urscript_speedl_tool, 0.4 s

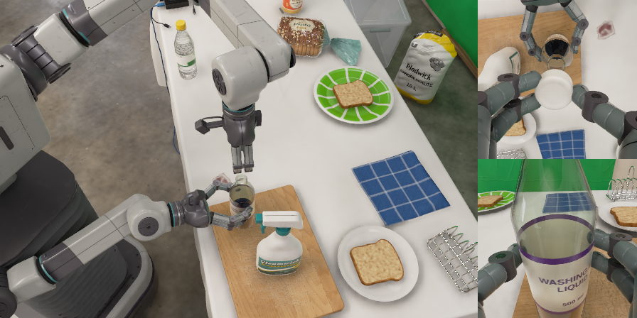R -13 916 512, 92 21 33, 33 1 -94, 55, tips 0 -37 145, 12 35 146, -12 36 146. L -11 730 515, 0 100 0, -14 0 99, 25, tips 0 20 144, 12 -22 146, -12 -22 146. Camera 1046, -2 82 57, 100 2 0

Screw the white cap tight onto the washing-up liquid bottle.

speedl(in_tool([0.003, 0.000, -0.003, 0.00, 0.00, 0.00]), a=5) # right
rq_move(175) # right
set_thumb([0.000, 0.003, -0.002]) # right
set_index([0.000, -0.008, -0.001]) # right
set_middle([0.000, -0.008, -0.001]) # right
speedl(in_tool([0.000, 0.000, 0.000, 0.00, 0.00, 0.00]), a=5) # left
rq_move(236) # left
set_thumb([0.000, 0.000, 0.000]) # left
set_index([0.000, 0.000, 0.000]) # left
set_middle([0.000, 0.000, 0.000]) # left
